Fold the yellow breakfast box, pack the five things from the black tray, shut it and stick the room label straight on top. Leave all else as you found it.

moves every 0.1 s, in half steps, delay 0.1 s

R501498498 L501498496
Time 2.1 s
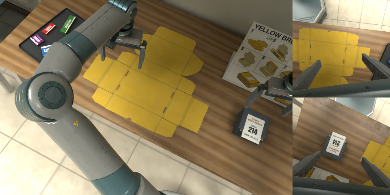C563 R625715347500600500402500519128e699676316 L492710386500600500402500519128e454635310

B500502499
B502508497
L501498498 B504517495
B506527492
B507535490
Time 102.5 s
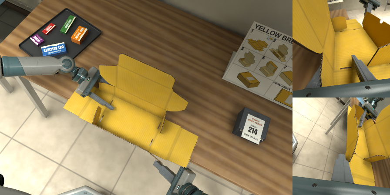C563 R532770309447556564536447577000e608693202 L488770374580549465459501409065e359710366

R519490521501488498500
R519490521500488500500
R517490531500484500500
R519488546500476500500
R514486561500468500500
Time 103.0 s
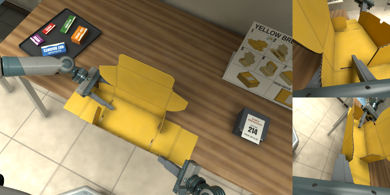C563 R536769313443557559530447579000e609690206 L488770374580549465459501409065e359710366

R507486570502462501500
R496486572502460501500
R483488570502462501500
R471488564502466501500
R456488557500474500500e492516596
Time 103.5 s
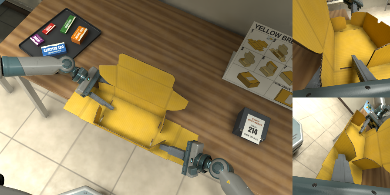C563 R536767327429556542508447584000e608697223 L488770374580549465459501409065e359710366

R447490546500480500500
R441492538500486500500
R441494525500488500500
R445498514500490500500
R448500504500490500500
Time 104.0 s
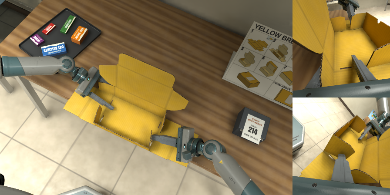C563 R526765334424556534498447585000e607699237 L488770374580549465459501409065e359710366

R453504497500490500500
R456504494
R461504490500492500500
R466502489e496500518
R474502489
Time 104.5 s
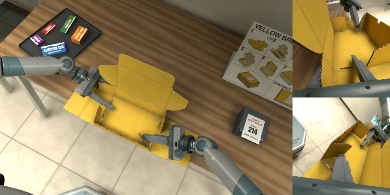C563 R518766333423556529494447585000e606700241 L488770374580549465459501409065e359710366

R487500496
R504498501
R525496508500504500500
R544494512500510500500
R558496508500512500500
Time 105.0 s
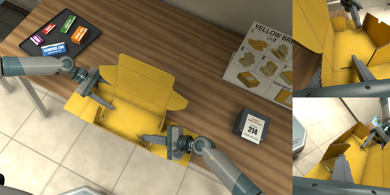C563 R519766334423556530494447585000e606700241 L488770374580549465459501409065e359710366

R567498501500514500500
R569500487500514500500
R570502472500514500500
R564504458500516500500
R555504446500520500500e510484417
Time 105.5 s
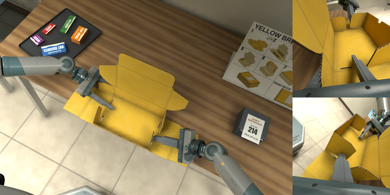C563 R532766331426556537503447585000e608699230 L488770374580549465459501409065e359710366

R541504450500518500500
R524504464
hold
hold
hold
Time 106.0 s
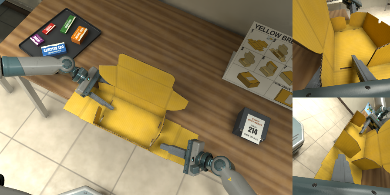C563 R537767325429556543509447584000e609697220 L488770374580549465459501409065e359710366

hold
R524494476511496491500
R552490456523490482500
R575490438533486477500
R583492432536484474500
R582496434536482472500
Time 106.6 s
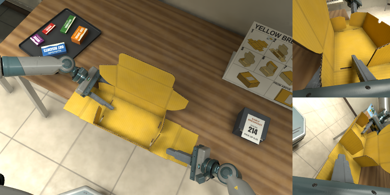C563 R546766317432557547499436577000e608695209 L488770374580549465459501409065e359710366

R579498437536482472500
R574504442535482471500
R567510448535482471500
R561514455535482469500
R553518460533482471500
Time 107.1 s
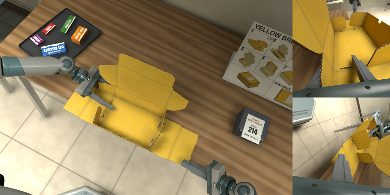C563 R561767306437558553477422558000e607691194 L488770374580549465459501409065e359710366

R539516471526484477500
R525516481518490483500e492512479
R516514490512494489500e492524485
R508514494509496492500e490536484
R508514496506496494500e488542484
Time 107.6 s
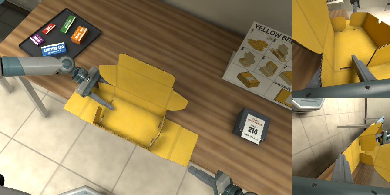C563 R566770302440558556464419545000e605692189 L488770374580549465459501409065e359710366

R508514494506496494500e487544481
R508512494506496494500e485544482
R508512494506496494500e485546482
R508516496506498494500e482552484
R498540508
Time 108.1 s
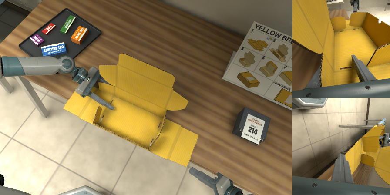C563 R568773302441558556459418541000e602700186 L488770374580549465459501409065e359710366

R482560522
R459554543
R442534555
R449512548
R465502529
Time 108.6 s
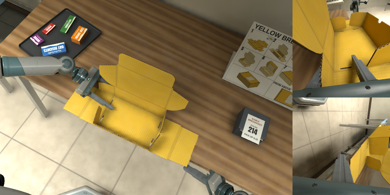C563 R561781309441558557459418540000e600714190 L488770374580549465459501409065e359710366

hold
hold
R497498501
hold
R498496499
R500482500
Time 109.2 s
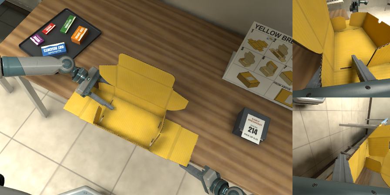C563 R560781310442558557459418540000e599715191 L488770374580549465459501409065e359710366

R500462500
R499442502
R499428502
R494420504500496500500
R489416509500492500500
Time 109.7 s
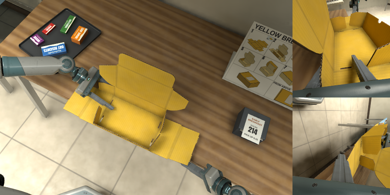C563 R560772311442558557458418540000e601709190 L488770374580549465459501409065e359710366

R483414520502488501500
R480418529502484501500
R476422536500480500500
R472428541498478499500
R467438544492478491500
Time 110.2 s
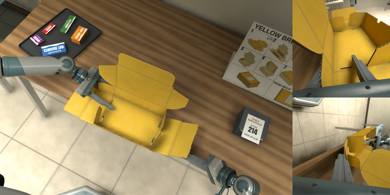C563 R557758315437558552455418536000e603709194 L488770374580549465459501409065e359710366

R464448547486478479500
R462458546481480469500
R464464545476482463500
R467470544477484461500
R467472542478486459500
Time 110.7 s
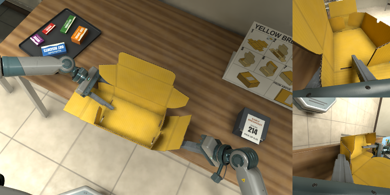C563 R550748324442574534436432537000e604713219 L488770374580549465459501409065e359710366

R468476540479486460500
R469478538481486460500
R469482536483488463500
R466486533483490463500
R464488528483492463500
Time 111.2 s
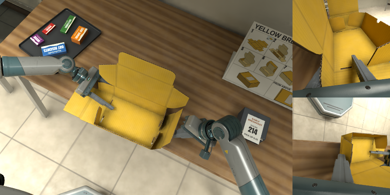C563 R544745332460590519419456538000e602710244 L488770374580549465459501409065e359710366

R462490521485496463500
R465492518486498464500
R466494514488500467500
R470496514488500471500e468472586
R473498512489500475500
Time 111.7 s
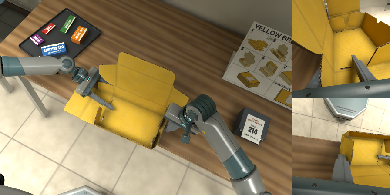C563 R537743336481598509411479540000e596705264 L488770374580549465459501409065e359710366

R482500509491500482500e481474553
hold
R496500501
R499498497501500498500
hold
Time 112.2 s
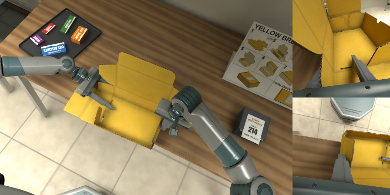C563 R535744337489599505409488540000e594702271 L488770374580549465459501409065e359710366

hold
R498504506495496488540e489480528
R498508512490494478500e477460551
R493510517490494478500e476454555
R486512517
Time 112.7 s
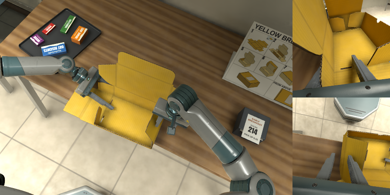C563 R535744337495600502408495539039e593700273 L488770374580549465459501409065e359710366

R483514513498498493500e487476527
R484518510
R487518506e494490511
R488520505
R488522505
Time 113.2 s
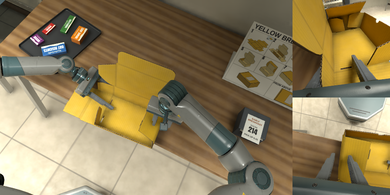C563 R533747339500600500407500537040e591695279 L487770374580549465459501409065e359710366

R489524503
R491524503
R493522502
hold
hold
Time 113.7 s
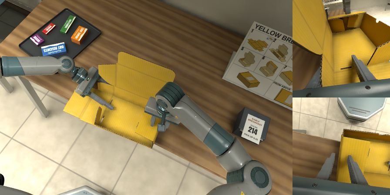C563 R531751340500600500407500537039e590696280 L487770374580549465459501409065e359710366

hold
hold
hold
hold
hold
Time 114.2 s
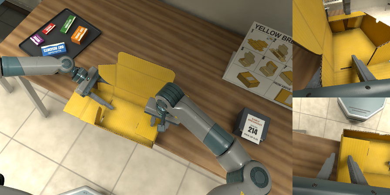C563 R531751340500600500407500537039e590696280 L487770374580549465459501409065e359710366

R499508504500498500500
R500510506500496500500
R499512508
R500516506
R500520506
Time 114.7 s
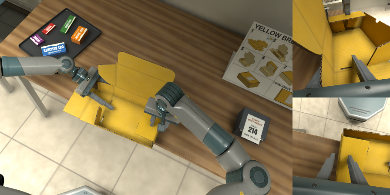C563 R531751340500600500407500536039e590696280 L487770374580549465459501409065e359710366

R501522504
hold
hold
hold
hold
